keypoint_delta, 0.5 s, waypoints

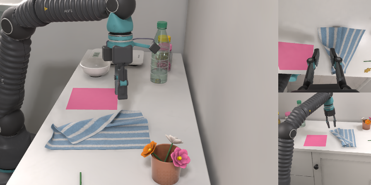R -38 384 801, 2 99 -12, 25 -12 -96, 30. Camera 460, 1 43 90, 100 -3 0

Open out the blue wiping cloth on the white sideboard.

R412505335472495514521507543
